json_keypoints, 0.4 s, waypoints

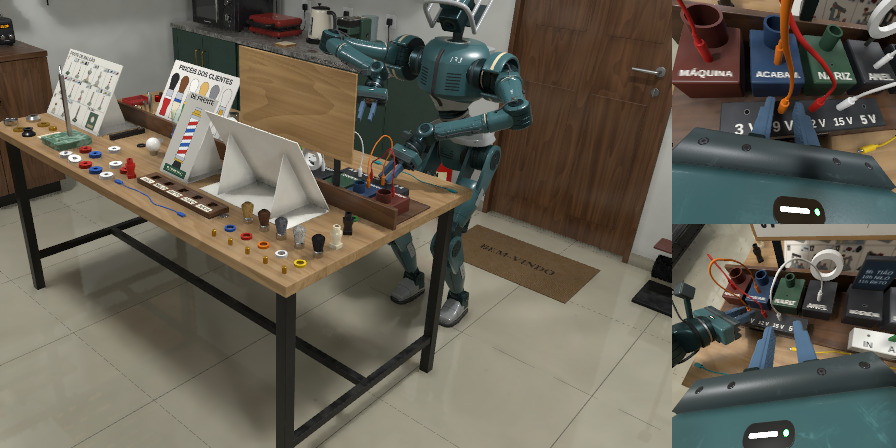R 511 -44 215, 72 33 -61, 42 -91 0, 26. L 601 132 69, 77 -21 -60, -26 -97 0, 26. Base. Camera 2214 1302 872, -68 -58 -44, -67 75 4
{"right": {"points": [424.1, -83.4, 288.1, 501.0, -22.7, 215.1, 520.4, -64.6, 215.3]}, "left": {"points": [508.3, 156.2, 141.4, 594.8, 109.3, 69.0, 606.6, 153.8, 68.9]}, "base": [0.0, 0.0, 0.000]}

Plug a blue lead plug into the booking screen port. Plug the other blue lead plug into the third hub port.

{"right": {"points": [424.9, -83.1, 287.7, 501.8, -22.8, 214.4, 521.0, -64.6, 214.6]}, "left": {"points": [475.6, 164.5, 168.6, 562.4, 117.5, 96.5, 574.1, 162.0, 96.4]}, "base": [0.1, 0.0, 0.000]}
